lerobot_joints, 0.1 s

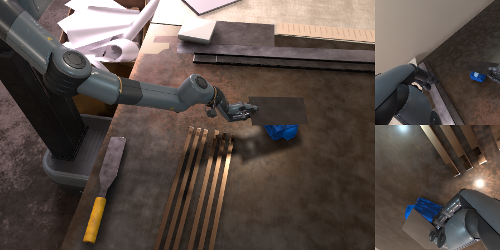R joints 54 37 -86 57 3 -13 -87, 790 -159 114, 97 24 0, -2 8 -100, 0, tips 17 41 123, 24 53 124, 6 53 124, -13 51 121. L joints 88 61 -56 119 73 -94 76, 551 64 503, 0 0 -100, -100 0 0, 96, tips 17 13 122, 29 -106 123, 6 -107 125, -18 -107 121. Torso joints 735. Camera 687 -806 868, -10 59 -80, 99 17 -1
{"right_j1.pos": 54.3, "right_j2.pos": 36.6, "right_j3.pos": -85.8, "right_j4.pos": 56.7, "right_j5.pos": 3.1, "right_j6.pos": -13.1, "right_j7.pos": -87.2, "right_grip.pos": 0, "right_thumb_x.pos": 17.0, "right_thumb_y.pos": 40.6, "right_thumb_z.pos": 122.8, "right_index_x.pos": 24.0, "right_index_y.pos": 53.2, "right_index_z.pos": 124.4, "right_middle_x.pos": 5.6, "right_middle_y.pos": 52.6, "right_middle_z.pos": 124.2, "right_ring_x.pos": -12.9, "right_ring_y.pos": 50.8, "right_ring_z.pos": 120.9, "left_j1.pos": 88.4, "left_j2.pos": 60.8, "left_j3.pos": -55.9, "left_j4.pos": 119.4, "left_j5.pos": 73.1, "left_j6.pos": -94.2, "left_j7.pos": 75.5, "left_grip.pos": 100, "left_thumb_x.pos": 16.9, "left_thumb_y.pos": 12.6, "left_thumb_z.pos": 122.0, "left_index_x.pos": 29.1, "left_index_y.pos": -106.0, "left_index_z.pos": 123.5, "left_middle_x.pos": 5.6, "left_middle_y.pos": -106.9, "left_middle_z.pos": 124.6, "left_ring_x.pos": -18.0, "left_ring_y.pos": -107.0, "left_ring_z.pos": 121.0, "t1.pos": 734.9}

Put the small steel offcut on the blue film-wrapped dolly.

{"right_j1.pos": 52.8, "right_j2.pos": 30.8, "right_j3.pos": -83.5, "right_j4.pos": 47.0, "right_j5.pos": 1.1, "right_j6.pos": -9.1, "right_j7.pos": -87.9, "right_grip.pos": 0, "right_thumb_x.pos": 21.7, "right_thumb_y.pos": 68.6, "right_thumb_z.pos": 108.7, "right_index_x.pos": 23.0, "right_index_y.pos": 36.9, "right_index_z.pos": 116.7, "right_middle_x.pos": 5.6, "right_middle_y.pos": 45.1, "right_middle_z.pos": 120.1, "right_ring_x.pos": -13.0, "right_ring_y.pos": 48.4, "right_ring_z.pos": 119.8, "left_j1.pos": 88.5, "left_j2.pos": 60.8, "left_j3.pos": -55.9, "left_j4.pos": 119.6, "left_j5.pos": 73.2, "left_j6.pos": -94.3, "left_j7.pos": 75.7, "left_grip.pos": 100, "left_thumb_x.pos": 16.8, "left_thumb_y.pos": 12.6, "left_thumb_z.pos": 122.0, "left_index_x.pos": 29.1, "left_index_y.pos": -106.0, "left_index_z.pos": 123.5, "left_middle_x.pos": 5.6, "left_middle_y.pos": -106.9, "left_middle_z.pos": 124.6, "left_ring_x.pos": -18.0, "left_ring_y.pos": -107.0, "left_ring_z.pos": 121.0, "t1.pos": 735.0}
